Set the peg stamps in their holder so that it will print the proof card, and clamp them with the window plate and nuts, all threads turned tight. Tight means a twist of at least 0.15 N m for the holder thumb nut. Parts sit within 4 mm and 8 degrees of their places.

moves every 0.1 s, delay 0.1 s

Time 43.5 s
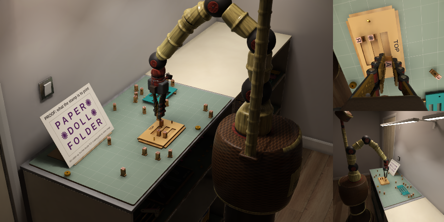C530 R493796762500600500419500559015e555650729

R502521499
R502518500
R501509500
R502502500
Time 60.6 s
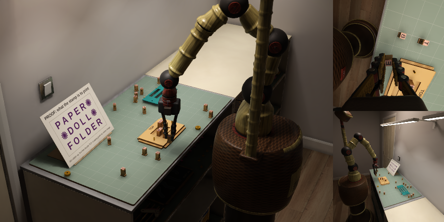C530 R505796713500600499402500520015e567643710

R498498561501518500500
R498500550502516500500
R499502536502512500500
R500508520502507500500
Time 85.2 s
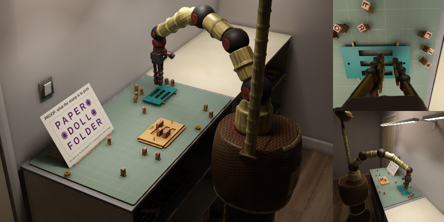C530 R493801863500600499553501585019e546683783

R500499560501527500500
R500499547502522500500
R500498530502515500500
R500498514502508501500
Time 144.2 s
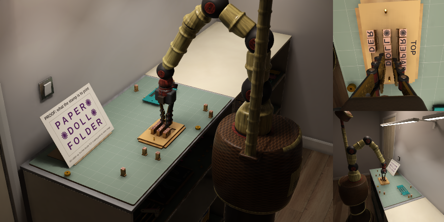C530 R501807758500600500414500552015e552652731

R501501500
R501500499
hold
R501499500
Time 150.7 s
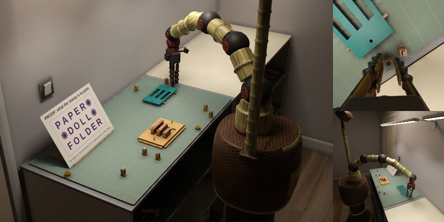C530 R512810881500600499460500592026e555695796

hold
hold
hold
R500494499500500500494
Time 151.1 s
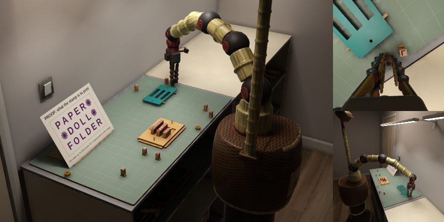C530 R512810881500600500460500592015e555695796

R500488499
R500478499
R501466498
R501464493500499500500
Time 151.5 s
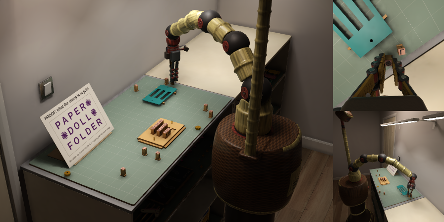C530 R512807881500600500460500592015e555693795

R500471486500498500500
R499485472500496500500
R497493457500494500500
R496496443500492499500
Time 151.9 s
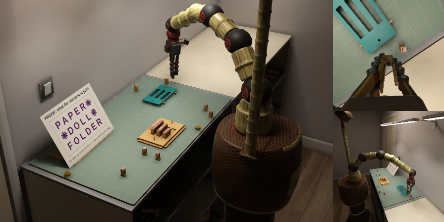C530 R512796876499600500457500590015e556683790

R496497433499490499500
R496497430499490500500
R496498429499490500500
R496497430499489500500
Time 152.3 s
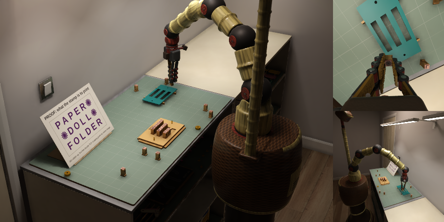C530 R510796851500600501446499584015e556669775

R495498429499489500500
R495498429499490500500
R496498429499490500500
R496497429498489500500
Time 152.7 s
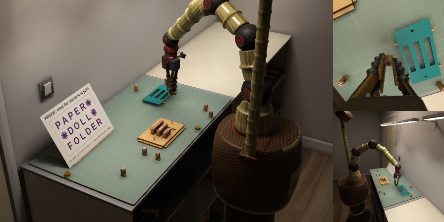C530 R508796822500600501434499575015e557658759

R496498429498489500500
R495498429499489500500
R495498430499490500500
R496498432499490500500
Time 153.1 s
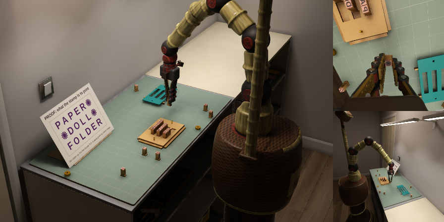C530 R506796794500600501424499565015e559651744

R496498436498490500500
R497499446498492500500
R498501462499494500500
R499507478
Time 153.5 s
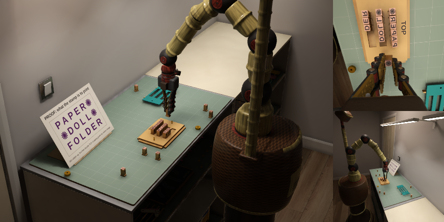C530 R504795768500600501416500554015e560647731

R500516491499498500500
R500520498
R501517501
R501509501
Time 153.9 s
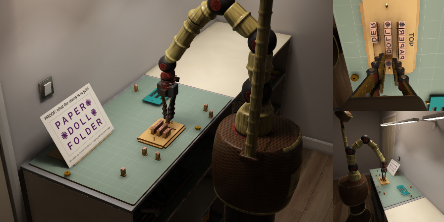C530 R504801762501600500414501551015e557649731

hold
hold
hold
hold
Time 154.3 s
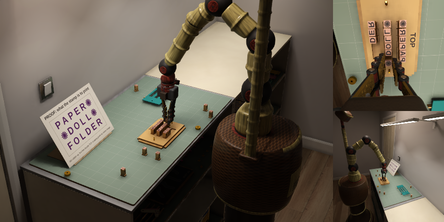C530 R504804762500600500414500551015e556650731

hold
hold
R502499501
R502499502
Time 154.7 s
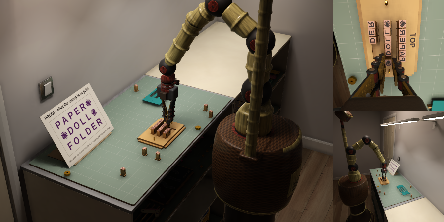C530 R503804762500600500414500551015e556650731

hold
hold
hold
R501501499
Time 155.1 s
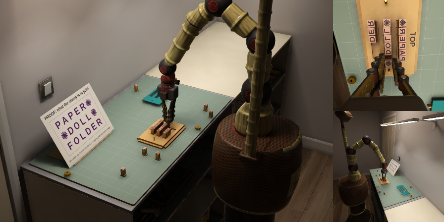C530 R504804763500600500414500551015e556650732

R500504498
R500505498
R500503499
R501502500
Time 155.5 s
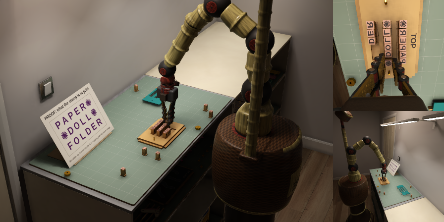C530 R503806762500600500414500551015e554651732

R502502500
R502503500
R501502500
R501501500
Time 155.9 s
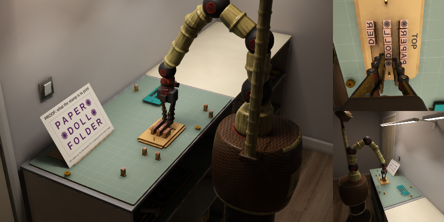C530 R503808762500600500414500551015e554652733

R501500500
hold
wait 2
R501498500500500501510
R501499500500500501504
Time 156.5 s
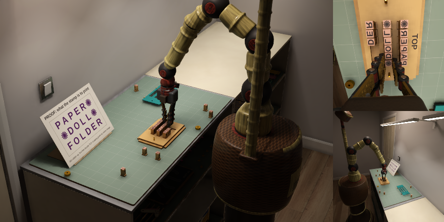C530 R503808762500600500414500551015e553652733

hold
hold
hold
hold
hold
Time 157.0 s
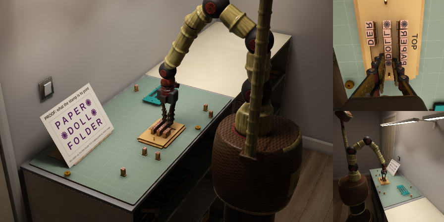C530 R503808762500600500414499551015e553652733

hold
hold
hold
R501494501
R501488501
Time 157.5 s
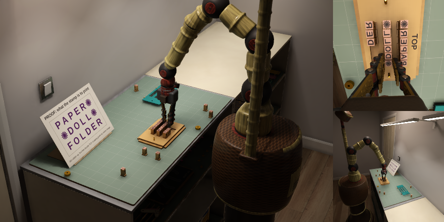C530 R503809762500600500414499551019e553652733

R501483502500501500500
R502481504500502500500
R502485513499507500500
R502492527499513500500
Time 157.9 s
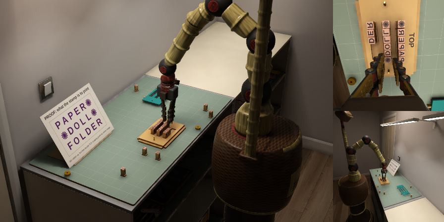C530 R503803763499600500415499552019e556650731

R501497544500520499500
R501499559500527499500
R501499567500532500500
R502499571501534500500
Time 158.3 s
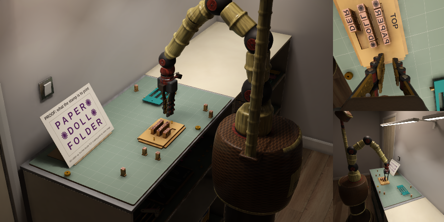C530 R503801778500600499431501572019e556651739

R503499571502534500500
R503499570501533500500
R502499570501533500500
R501499570502534499500
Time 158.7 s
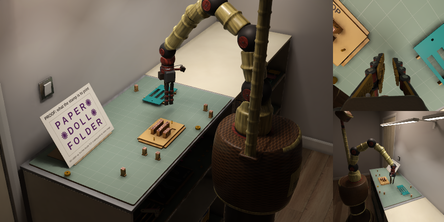C530 R504801807500600499472501596019e554658754

R501499570502534499500
R501498570502534500500
R501498570502534500500
R501499569502534500500
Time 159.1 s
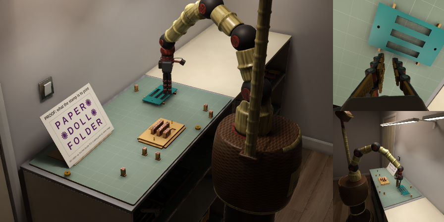C530 R504801832500600499513501599019e553668770

R501499569501533500500
R500499569501533500500
R500499565502532500500
R500499558502529500500
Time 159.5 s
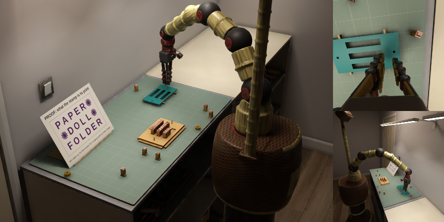C530 R505801865500600498561501579019e552682786

R500498544502523500500
R501497528502515500500
R500498512502507500500
R500497503
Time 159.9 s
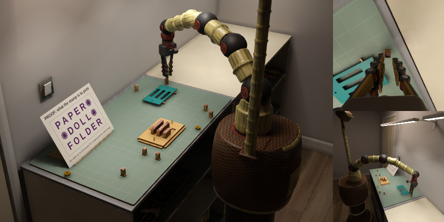C530 R505802885500600499584500555019e551697797

hold
hold
hold
hold
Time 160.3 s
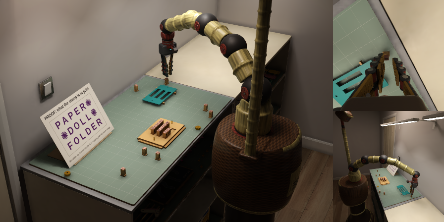C530 R505801886500600500585500553019e551698797

hold
R500497497
R499497496
hold
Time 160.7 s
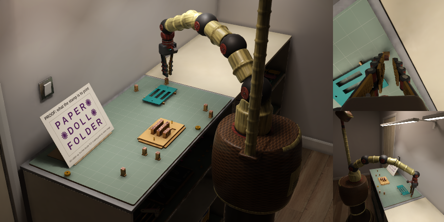C530 R505801886500600500585500553019e551698797

hold
R501498498
hold
R501498498500501500503
R499500497
R497504496
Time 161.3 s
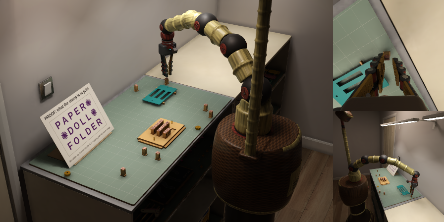C530 R505801885500600500585500553019e551697797

R497512496
R499518497
R500517498
R500511499
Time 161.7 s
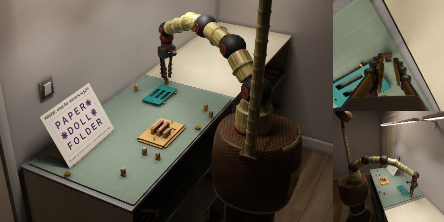C530 R503806885500600500585500552022e550700798

R501504499
hold
R501497498
hold
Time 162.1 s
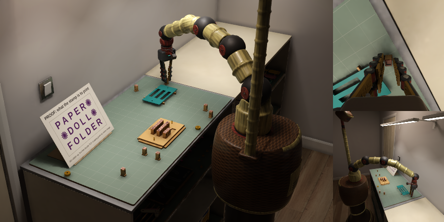C530 R503810885500600500585500552022e550702798

hold
R500498498500500500488
hold
hold
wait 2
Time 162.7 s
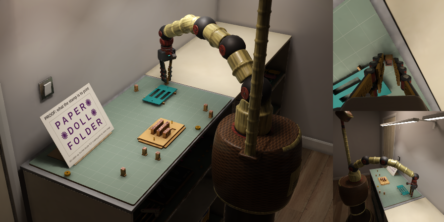C530 R503810885500600500585500552022e550702798

hold
hold
R501498499
R501495499500500500494
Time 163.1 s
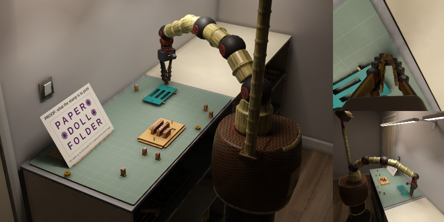C530 R503810885500600500585500552015e550702798

R501489498
R501478498
R500466498
R500462493500498500500
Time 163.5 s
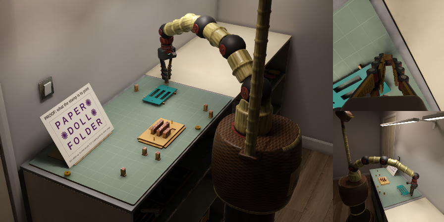C530 R503807885500600500585500552015e550700798

R501471483500493500500
R502485467500486500500
R502494449500478500500
R502496434499472500500
